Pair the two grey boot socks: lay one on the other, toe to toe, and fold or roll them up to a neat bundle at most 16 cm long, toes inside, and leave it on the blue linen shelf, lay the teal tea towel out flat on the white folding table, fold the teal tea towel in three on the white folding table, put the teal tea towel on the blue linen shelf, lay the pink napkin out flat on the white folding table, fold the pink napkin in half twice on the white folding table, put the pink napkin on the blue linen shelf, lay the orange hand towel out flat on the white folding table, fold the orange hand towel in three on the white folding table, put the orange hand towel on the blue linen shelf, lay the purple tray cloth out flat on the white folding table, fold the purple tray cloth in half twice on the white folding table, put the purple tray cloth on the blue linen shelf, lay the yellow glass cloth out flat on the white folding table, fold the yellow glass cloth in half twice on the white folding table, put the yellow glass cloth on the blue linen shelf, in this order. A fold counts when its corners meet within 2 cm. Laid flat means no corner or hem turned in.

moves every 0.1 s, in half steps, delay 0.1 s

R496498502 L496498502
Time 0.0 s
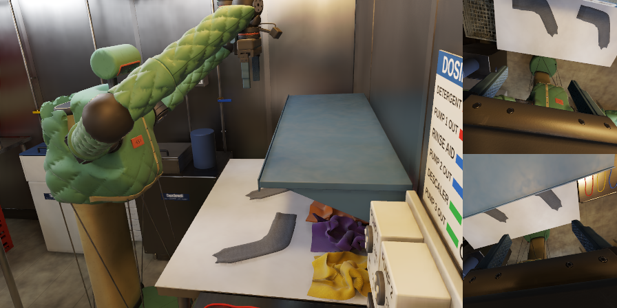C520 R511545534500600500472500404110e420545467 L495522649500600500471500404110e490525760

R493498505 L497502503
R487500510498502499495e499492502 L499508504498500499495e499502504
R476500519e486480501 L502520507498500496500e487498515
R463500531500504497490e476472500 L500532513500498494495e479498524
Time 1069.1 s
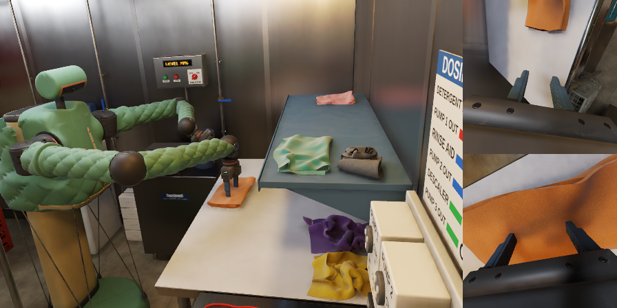C520 R486680632500600500536500593090e403605538 L474657692571567478435574519040e408620827

R497496500500498500500
R497484500500496500500
R496470502498492499500
R494458500500488497500 L496496499
R492454501501484498500
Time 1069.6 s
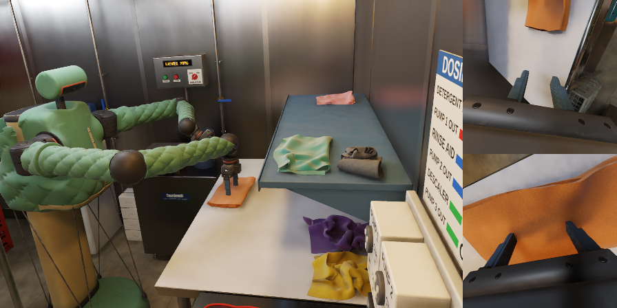C520 R486677632500600500533500595090e403604538 L474657692571567478435574519040e408620827

R490462497500482500500 L497494497
R488472495497482500503
R488480495494480500500 L498498496
R485482493493478502495
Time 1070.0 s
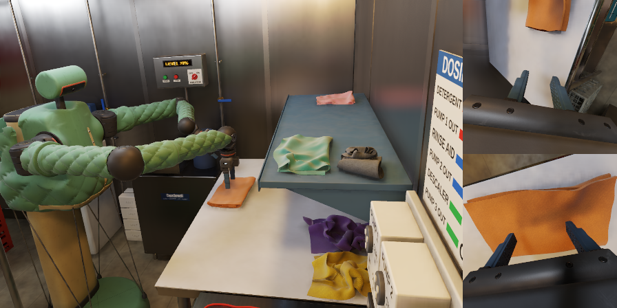C520 R485669631500600499520501598090e402600537 L474657692571567479435574519040e408620827

R482480490492476501500 L497500495
R479480487490474499495 L497498495500500497500
R478482486487470500500 L495498493
R476484485486470501496 L497498492
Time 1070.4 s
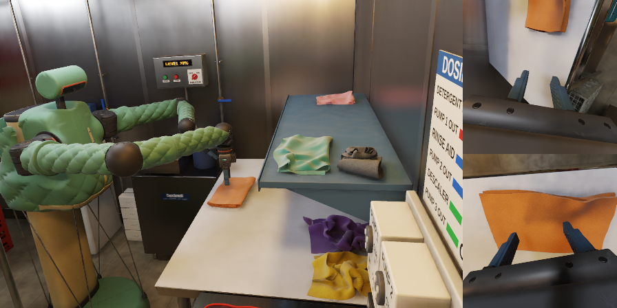C520 R482666630501600493502507600080e401596536 L474657691571567478436574519040e409620826

R475484484484470500500 L497496492
R474486481484470497495 L497496492
R473484482483468496500 L496496489
R472484481483468496496 L495498488500500497500
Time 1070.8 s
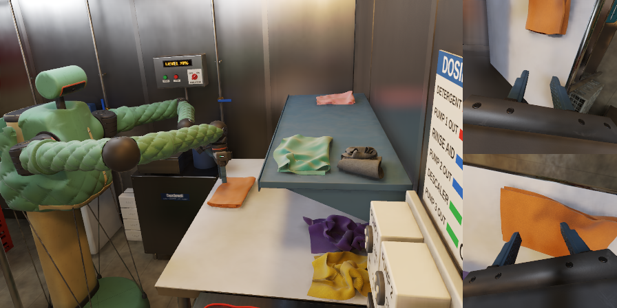C520 R477663626504598482480518596071e400591535 L473657690571567478436575519040e410621825

R473488482483468496500 L493498489
R474492481484468494496 L493498489
R476492482485470493500 L495496488
R474496481487470491497 L496498486
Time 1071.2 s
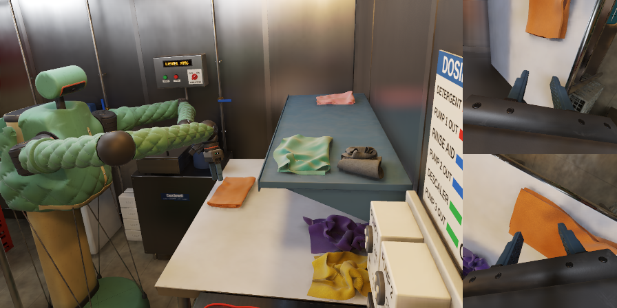C520 R472661622514595472458531585063e397585533 L473657688572566478437575519040e412621823

R475494484487470491500 L496498486
R476494485487472491497 L495498488
R476498485488472490500e486486488 L493500486500500497500
R476500485488470490500 L493502484
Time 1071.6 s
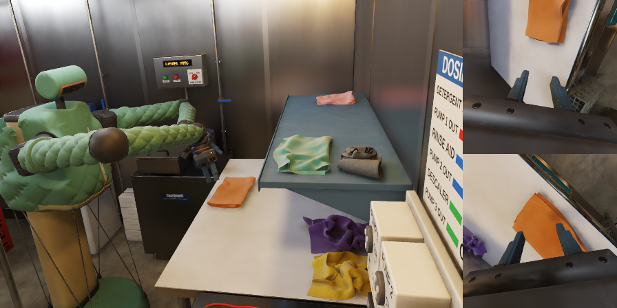C520 R467660619527590467443543570057e393581529 L472657685572566478437575519040e414622821

R479500485489470488500 L491504482
R479502485490470487495 L493506481500500500505
R479504485489468485500 L493506481e518504482
R480504486489468485500 L493506481
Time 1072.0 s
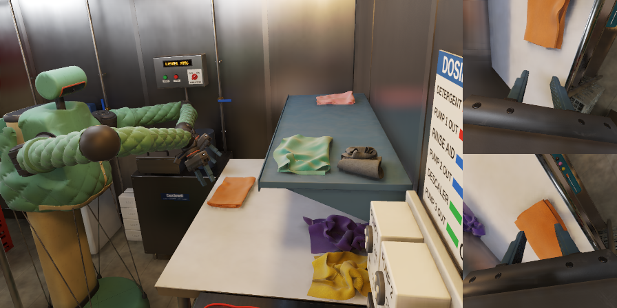C520 R463661615543584467433554551052e388578524 L471659682573565478438576519040e417624818

R479504485490468484500 L493508478
R478506486491470482496e475504471 L491508477498500499500
R478506486493470484500 L492508475
R481504489495472485500 L494506476
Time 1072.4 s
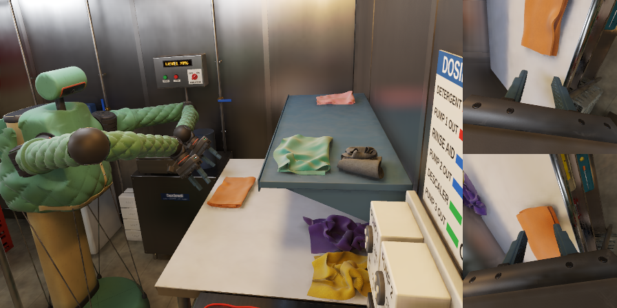C520 R459663612560575473431566530048e382578517 L470661677573565478438576519045e421625814

R481504489496476486500 L494506479501500498500
R483506489498480487497 L494506482
R488502490498482490500 L495504485
R489502491498486493500 L495502488
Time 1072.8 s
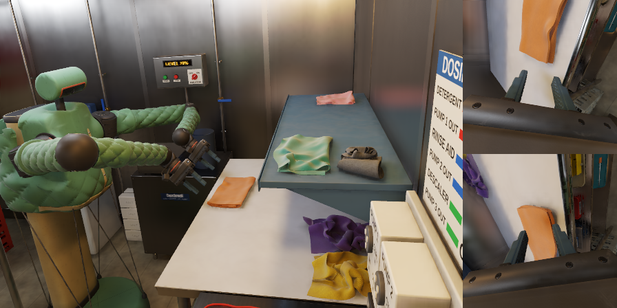C520 R455664610572568483434574515045e376580510 L469663673573564478439577519045e425627810

R488500495500490494500 L495500490
R493500496e497504495
R497498497500498497500 L497498497
hold
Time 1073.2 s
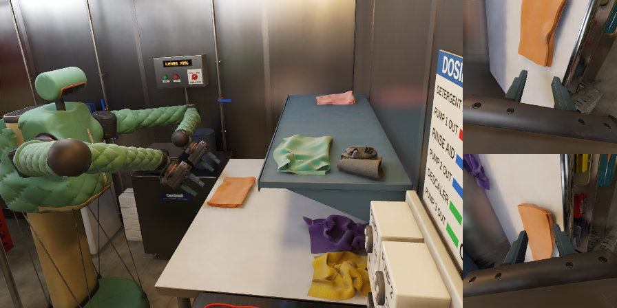C520 R454665609575565488436576510045e372581506 L469664671573564478439577519045e426628809

R496500499500500500500 L497498497
hold
hold
R507496498500500500493 L505498494500500500494
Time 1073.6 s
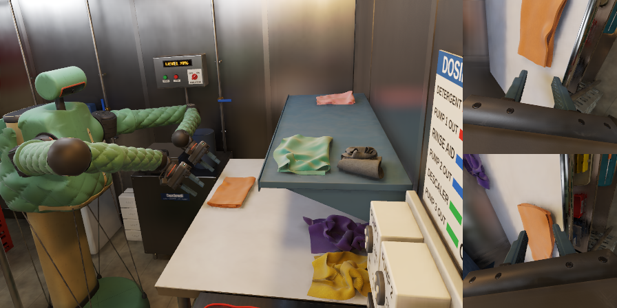C520 R454665609576564488436577509045e372581506 L469664671573564478439577519045e426628808

R515498497502500501480 L513498488500500500480
R527502496500500503500 L524502481500500503500
R535504496500500503471 L534506476500500503486
R539504497500500503500e518504513 L538508474500500503500e522500471
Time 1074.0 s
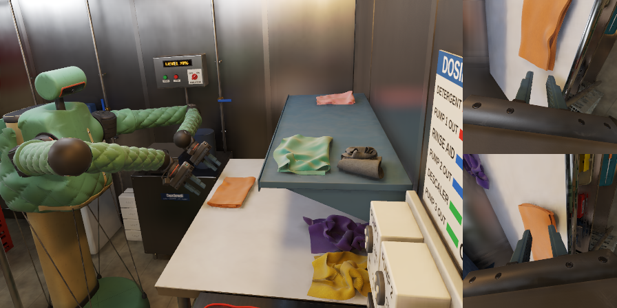C520 R457665609575565488436576509025e373581507 L472665668573565478438576519025e428628806

R539504497502500504496 L534508476500500503496
R538508498 L532508480502500504500
R534514497500500503493 L531514482502500504494
R531520498500500503500 L533518483
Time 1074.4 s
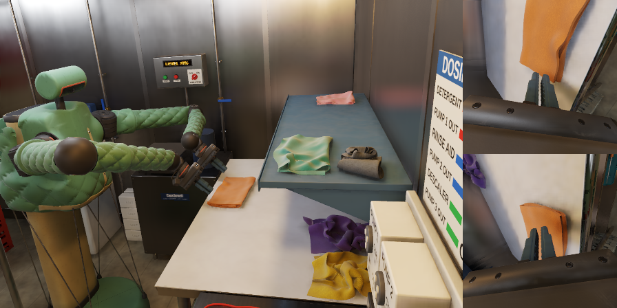C520 R467667608573567489434574510007e376582509 L481668664571567478436574519006e432628801

R529524496502500504500e520516514 L529524485500500503500
R522522495 L520520488
R514514499 L512512492502500501500
R506506500500500500500 L504504495
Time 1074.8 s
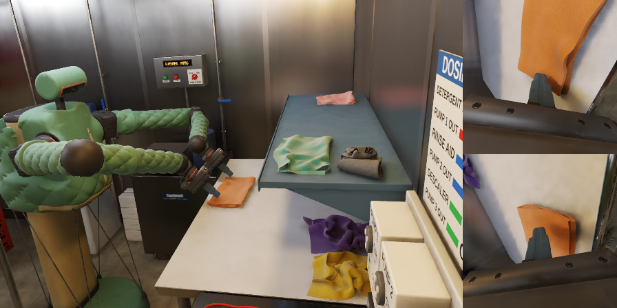C520 R474673608571569489432572510000e379584512 L487673661569569479434572519000e434631797

hold
hold
hold
R497504497 L500502500
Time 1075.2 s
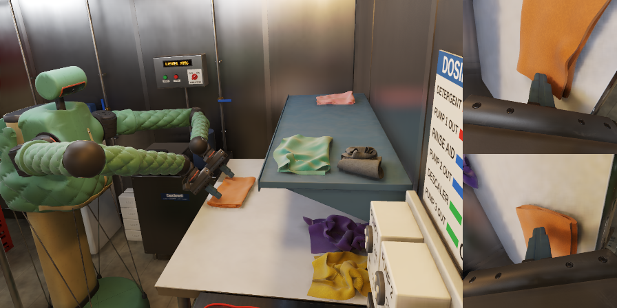C520 R475674608571569489431572510000e380585512 L488674660569569479434572520000e434631797

R497510497502500501500 L503508500
R497510497 L503508500502502501500
R497508497 L501506498
L498502499
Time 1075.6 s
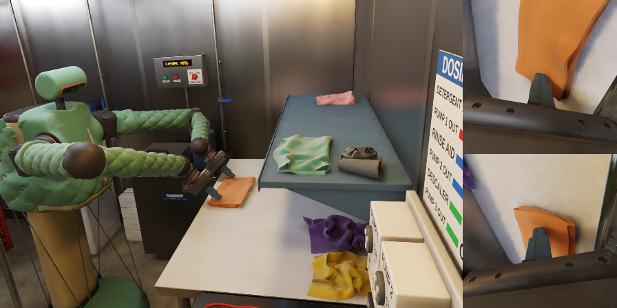C520 R475676608571570490431572511000e380587512 L489675660569570479433572520000e434632797

hold
hold
hold
R498500499 L497498500
L498500499
